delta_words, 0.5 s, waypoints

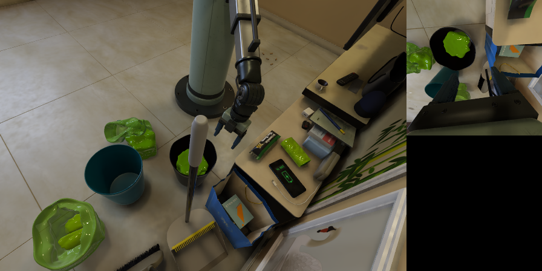R 155 614 415, -17 98 -13, 78 5 -62, 74. Camera 1097, 9 82 57, 99 -11 0

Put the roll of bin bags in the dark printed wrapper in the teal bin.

R right 185 down 1 away 53 tipnear 5 cw 7 tipleft 1
